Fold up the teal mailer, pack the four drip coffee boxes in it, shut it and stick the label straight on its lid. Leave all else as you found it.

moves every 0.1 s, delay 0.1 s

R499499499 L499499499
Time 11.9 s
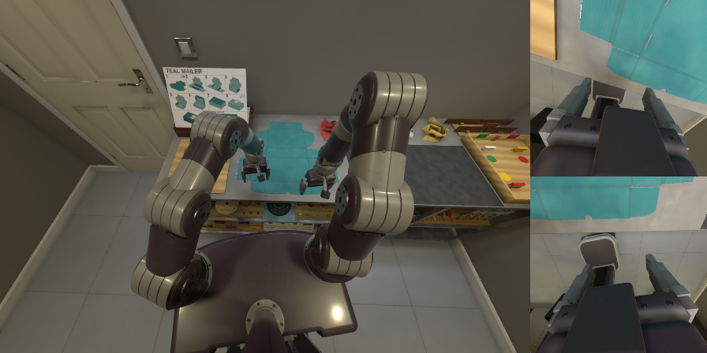C559 R548675335500600500599500514094e546552312 L487690358500600500599500514094e472577318 E492559

B503496497
B510487490
B520476482
B528466475
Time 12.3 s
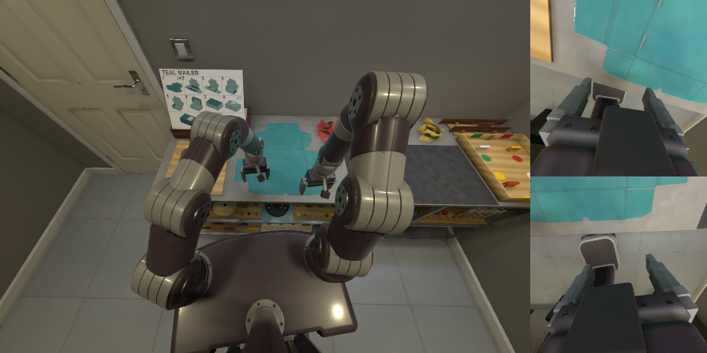C559 R549675337501600500599499514094e548552314 L488689359501600500599499514094e474577320 E492559

B533459469
B535457467
B533459469
B528465474
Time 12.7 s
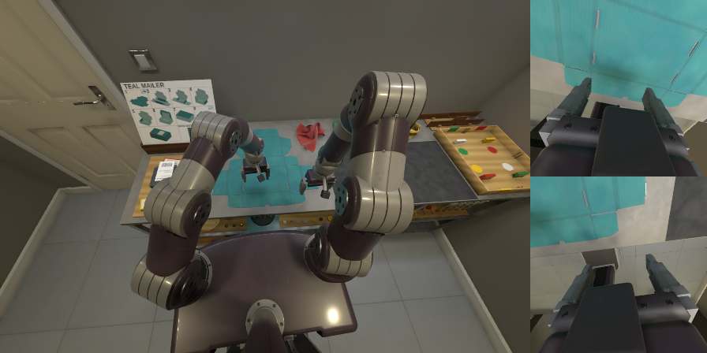C559 R547676335500600500599500514094e545552311 L486690357500600499599500514094e471577316 E492559

B521474480
B512486489
hold
hold
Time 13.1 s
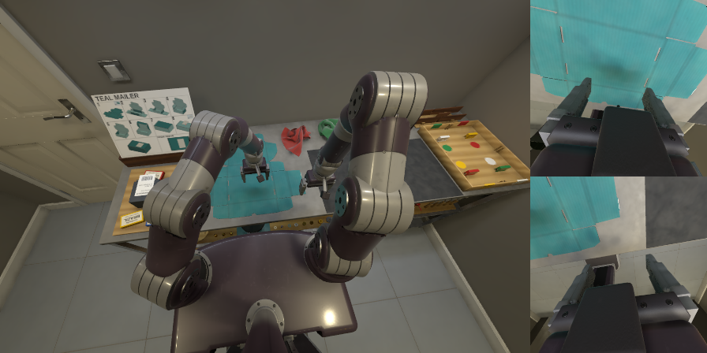C559 R547675334500600500599500514094e544552311 L486690357500600499599500514094e471577317 E492559

hold
hold
hold
hold
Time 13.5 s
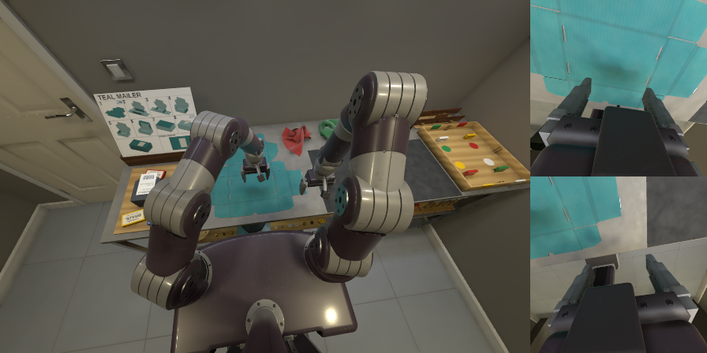C559 R548675335500600500599500514094e545552312 L487690358500600499599500514094e472577318 E492559

hold
hold
E502500
E516499
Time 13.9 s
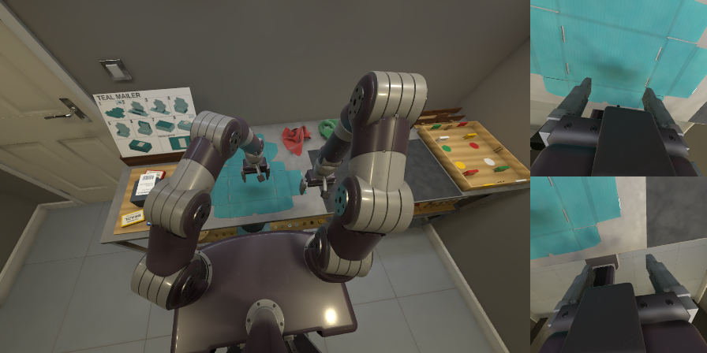C559 R548675335500600500599500514094e546552312 L487690358500600500599500514094e472577318 E493559

E538498
E554497
E550497
R499499499
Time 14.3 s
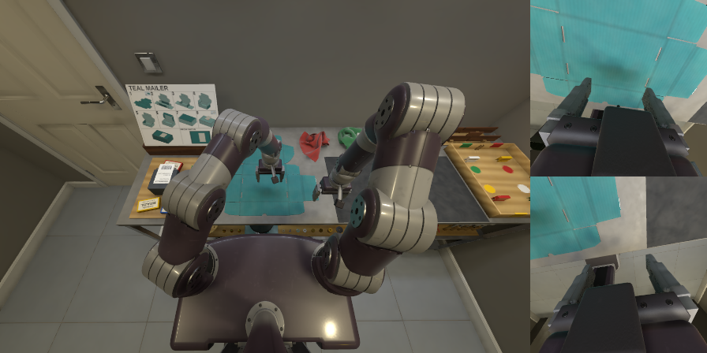C559 R568676323500600500600500494094e561552301 L513690357500600500600500494094e490577321 E504558

hold
hold
hold
hold
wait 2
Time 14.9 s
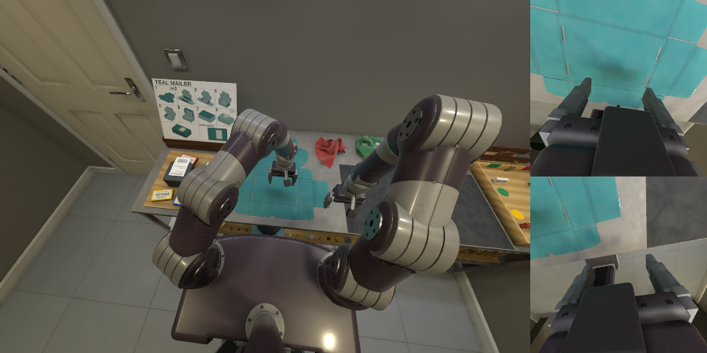C558 R571676321500600500600500491094e563552299 L517690357500600500600500491094e493577322 E506558

R494509502495500502493 L477500493495500503493
R488519504489500503471 L455500486490500506471
R487521506487500503500 L448502484488500506500
R488520505488500503478 L448504483488500505478
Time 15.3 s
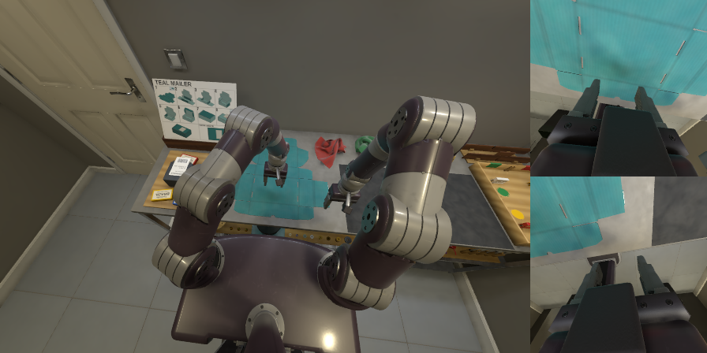C558 R567684323496599484600503491050e563560308 L499691351493599485599506490050e486576324 E506558

R489520504490500502500 L450505483489500503500
R490521504491500501477 L450505484490500502477
R491522505494500501500 L451506486493500500500
R492524507499500500480 L451508487496500498480
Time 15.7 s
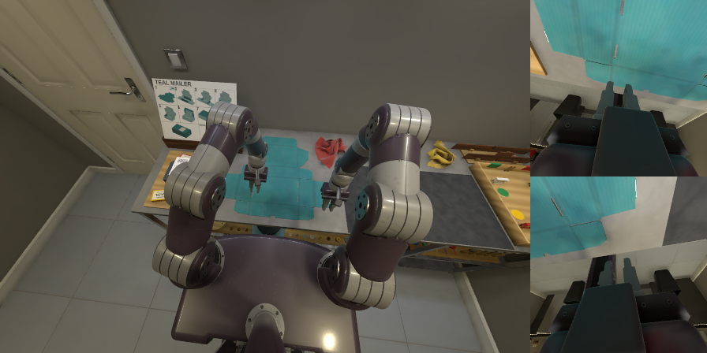C558 R563692325494596472599503490020e562571318 L480693345492596474599505490020e475577329 E506558

R494524506502500499500 L453511488500499497500
R495523505503500498500 L454514488502499497500
R495523504503500498500 L457520490503500498500
R496523505504500498500 L461526493503500498500
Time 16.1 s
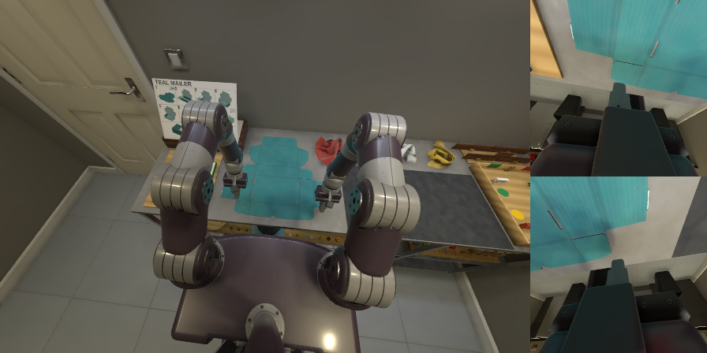C558 R561703328497597474600501490000e560581324 L461700341498597475600500491000e460579332 E506558

R498520505505500498500 L474528496504501499500
R499515504506500499500 L487524499505501501500
R500507501 L495513499504500501500
R501501499
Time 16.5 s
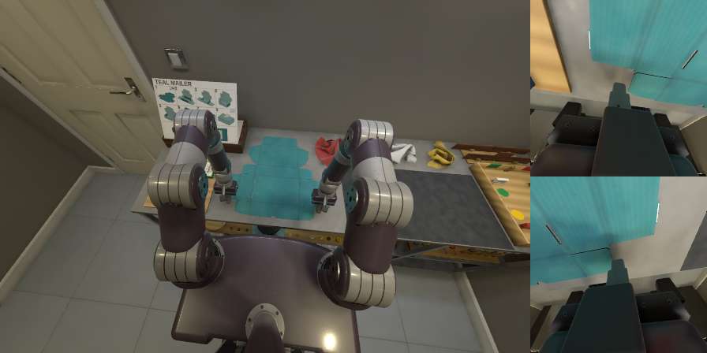C559 R560710329498598481600500490000e559586325 L453710340498598480600500490000e454586334 E506558

L500500498
L500500499
hold
hold
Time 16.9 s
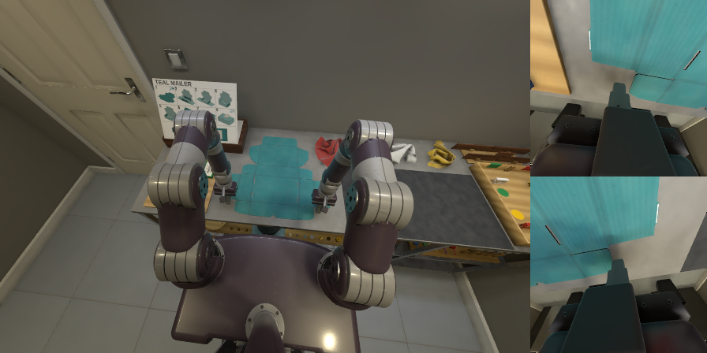C558 R560710329498598481600500490000e559586325 L453710340498598481600500490000e454586334 E506558

L500499499
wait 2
R501508497 L504509497
R503516496 L507517496
R502514497 L505514497
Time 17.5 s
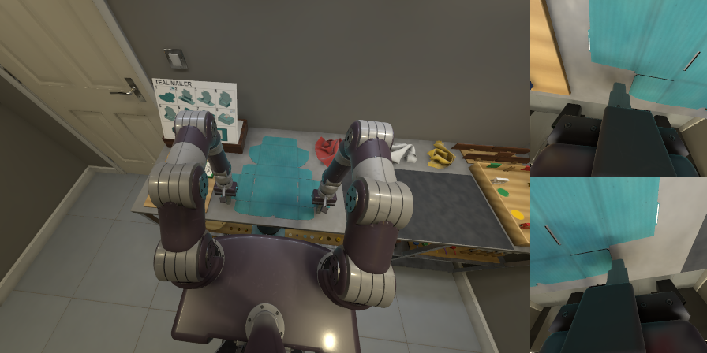C558 R561714329498598481600500490000e560589327 L455714339498598481600500490000e456590335 E506558

R500507499501500499500 L503507498
R497503499 L504503498
R495501499 L505501498
R495500500 L507501498
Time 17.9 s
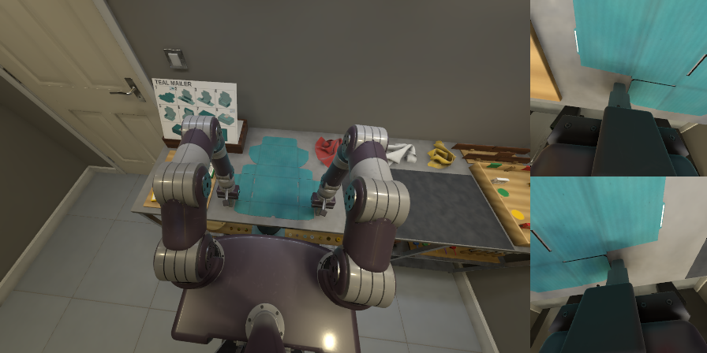C558 R560716329499598481600499490000e559591327 L456716339498598481600500490000e457591336 E506558

R495500501 L507501499
R496500500 L506501499
R497499499 L504500498
R497496499 L503497498500500499500
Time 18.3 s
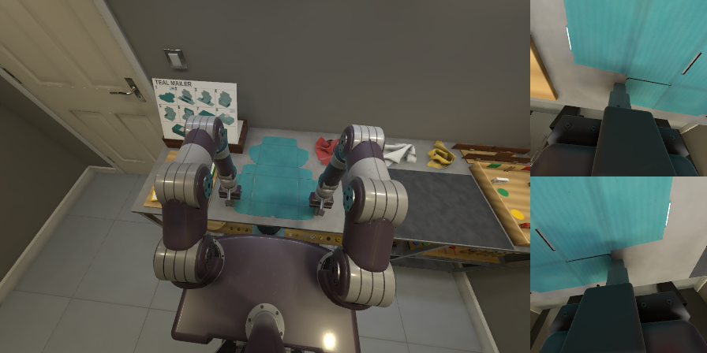C558 R559716329499598481599499490000e558591327 L458716339497598481600501491000e459591336 E506558

R497493499 L503494498
R496490499 L504490499
R495487499 L505487499
R493484499 L507484499
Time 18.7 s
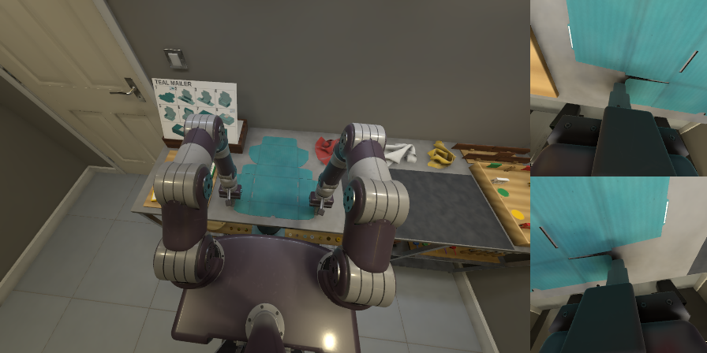C558 R558713329500598481599498490000e557587326 L458713338497598481600501491000e459588334 E506558

R491482500 L509483499
R487482500 L513482498
R484482500500499502500 L516482498500500498500
R479486501500500506500 L522486497499499494500
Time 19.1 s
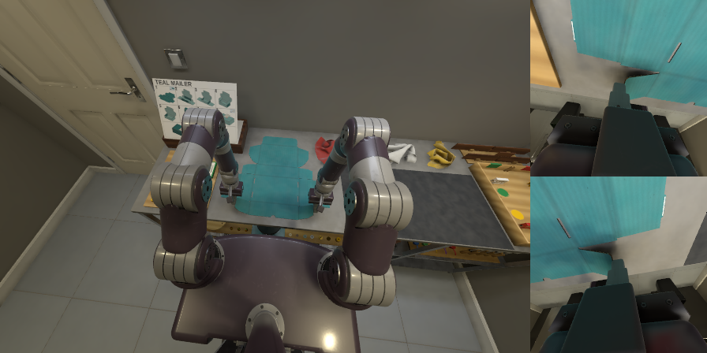C558 R555705329500598481599498490000e553580324 L462705339497598481600501491000e463581332 E506558

R473490502501502511500 L528490496499498489500
R468496503501502512500 L533495495499498488500
R466497503501502510500 L534496495499498489500
R465501502501501509500 L534501495499499491500
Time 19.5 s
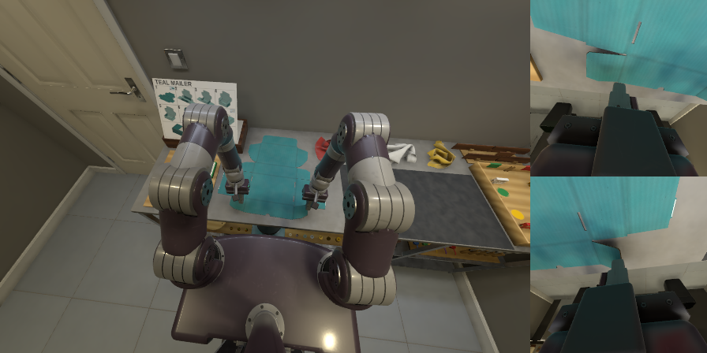C559 R543701330487598482599511488000e549578322 L474702337510597480599489493000e466579329 E506558

R467507501501501508500 L532508496499499492500
R471514501501501507500 L529514497500499493500
R475519502501501506500 L525519497500499494500
R481521501501501504500 L519521497500499496500
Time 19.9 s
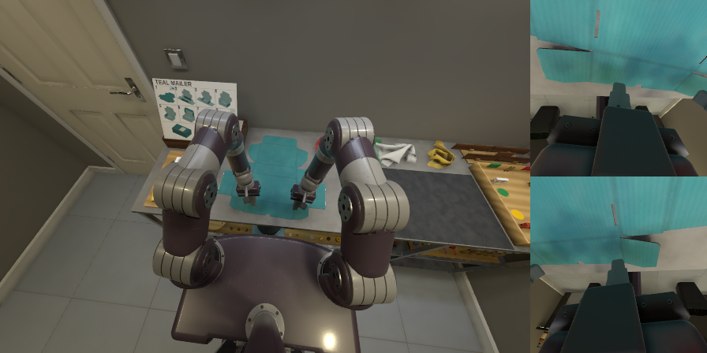C558 R529706331477596483597521487000e543585324 L488707336520596479598479495000e472586330 E506558

R486519500 L513519498
R492512500 L507512499
R497505500 L503505499
R500502499
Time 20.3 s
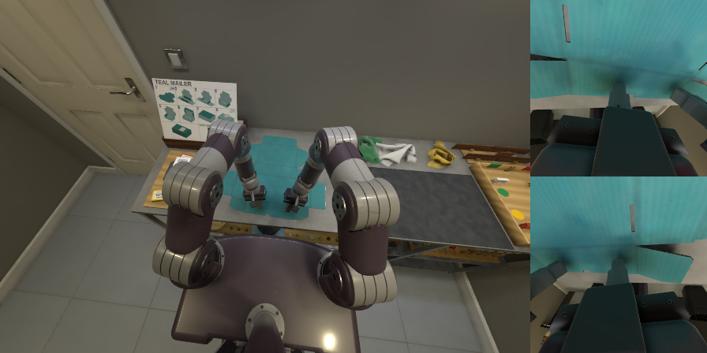C559 R524713331475596484596523486000e541590324 L492714335522595479597477496000e475592330 E506558

R502498499 L499497499
R509485499500500498500 L491484501500500501500
R517472498499499496500 L482471502500501504500
R526469496499499494500 L473468502501501507500
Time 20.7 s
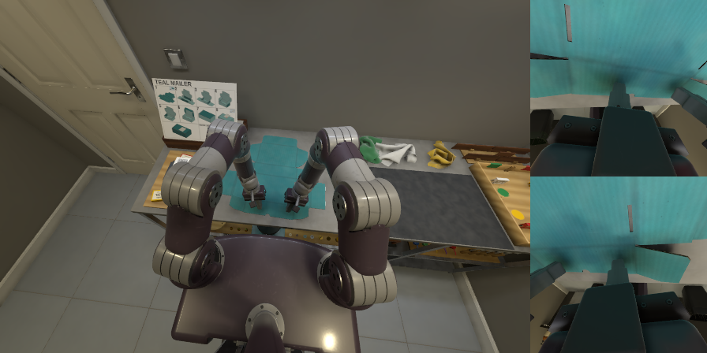C559 R527709331477596484597521487000e543584323 L490709335521596479597478495000e472585329 E506558

R533474495499499492500 L467473503501501508500
R540482498501499493500 L461482506502501506500
R545490502502499495500 L457490511503501504500
R545494513503499496500 L459495521503501504500
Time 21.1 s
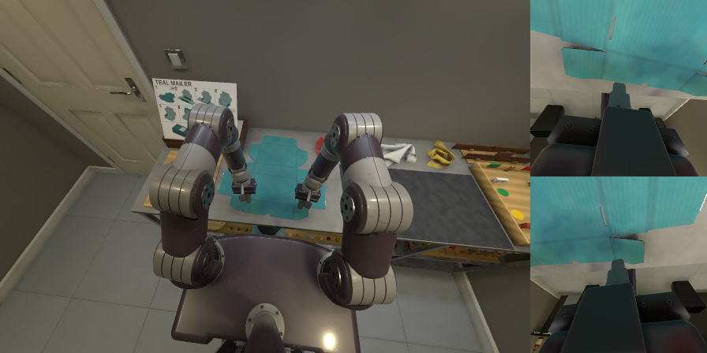C558 R542699331485598485598513488000e552576321 L475699338512598482599486494000e463576329 E506558

R540496523503499496500 L466497531503501504500
R532498534503500496500 L477499541504500503500
R524500541503500496500 L487501546504500503500
R517503547503499496500 L494502549504501503500
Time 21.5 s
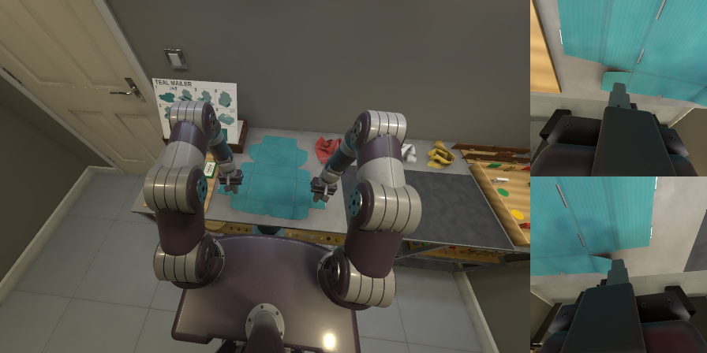C558 R558698343490599489599509489000e560578323 L462699353509599487599490493000e456579333 E506558

R511505549504499496500 L499504548505501503500
R508508548504500496500 L500507548505500503500
R508511545504500497500 L499510547505500503500
R509514544504500497500 L499514546505500503500
